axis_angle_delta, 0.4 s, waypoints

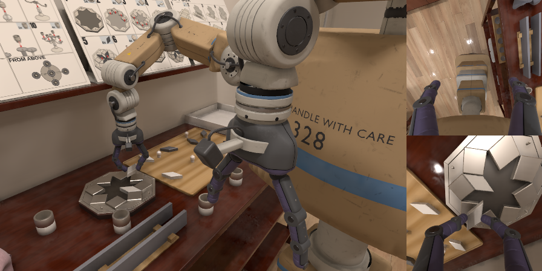R 202 -585 833, -6 -10 -99, 90 -43 -1, 24, tips 0 -21 146, 0 20 146. L 284 -32 1032, 0 0 -100, 0 -100 0, 126, tips 0 75 146, 0 -74 147. Base. Camera 513 140 1276, -59 -70 -40, -77 64 1

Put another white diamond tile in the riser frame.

right position: 2.8 -0.5 -1.2; rotation: -0.07 -0.01 -1.00 4.6; gripper: 0.9; thumb: 0.0 0.8 -0.2; index: 0.0 -1.0 -0.3
left position: 0.0 0.0 0.0; rotation: 0.80 0.59 0.12 0.1
base: 0.0 0.0 0.0
